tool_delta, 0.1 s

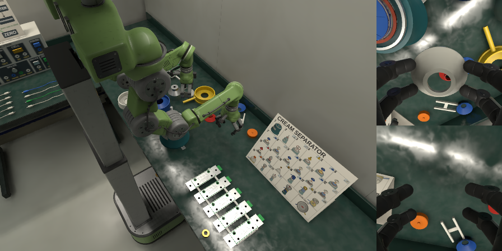R 184 977 793, 0 100 0, -75 0 66, 64, tips 19 -40 141, 18 40 141, -18 39 141, -18 -40 141. L -25 897 981, 1 100 0, 11 0 99, 56, tips 18 36 136, 18 -36 137, -18 -36 137, -18 36 137. Base. Camera 1919, -2 77 64, 100 2 0

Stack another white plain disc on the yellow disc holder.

R500500500500500500499t500500500i500500500m500500500r500500500 L512477487500501509485t500495498i500509498m500507498r500493498 B500500500
